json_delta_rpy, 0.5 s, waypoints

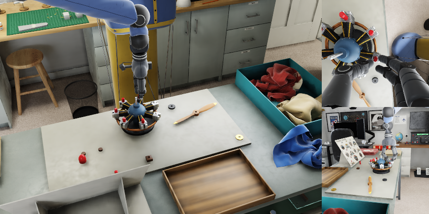R 616 -178 127, -4 -1 -100, -98 22 4, 7, tips 0 -16 176, 15 17 178, -15 11 177. Base. Camera 1808 -508 1014, -74 26 -62, 35 94 -1

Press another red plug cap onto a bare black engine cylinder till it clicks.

{"arm": {"position": {"x": -23.1, "y": -0.8, "z": 11.3}, "rotation": {"roll": 0.0, "pitch": 0.1, "yaw": 0.0}, "grip": 0.12, "thumb": {"thumb_x": 0.0, "thumb_y": -5.4, "thumb_z": 0.3}, "index": {"index_x": 0.0, "index_y": 2.6, "index_z": -0.3}, "middle": {"middle_x": 0.0, "middle_y": 8.7, "middle_z": 0.7}}, "base": {"forward": -0.1, "left": 0.0, "turn_left": 0.0}}
